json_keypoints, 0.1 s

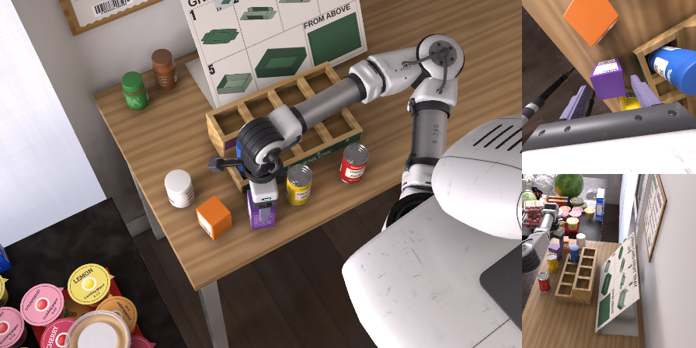R 539 110 916, 0 0 -100, 91 -41 0, 75. Base. Camera 71 437 2067, 39 -27 -88, -57 -82 0
{"arm": {"points": [538.8, 110.0, 1035.7, 495.6, 129.6, 915.6, 582.4, 90.2, 915.7]}, "base": [0.0, 0.0, 0.000]}

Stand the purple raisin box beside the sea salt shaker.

{"arm": {"points": [540.3, 108.7, 1015.1, 498.0, 128.1, 895.0, 583.4, 89.2, 895.2]}, "base": [-0.1, 0.0, 0.000]}
